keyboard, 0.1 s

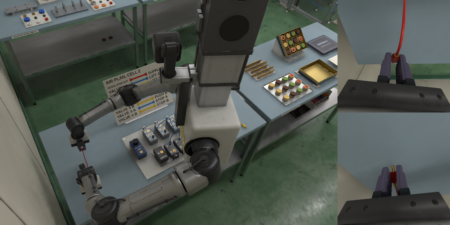R -421 1327 879, 3 100 -7, 93 0 37, 14. L -317 1324 622, -3 100 7, 93 0 37, 14. Base. Camera 1422, 3 76 65, 100 -4 0

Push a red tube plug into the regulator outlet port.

R> d2 r12 s4 k4 l2 x13 L> a1 r12 w4 i4 j1 x14
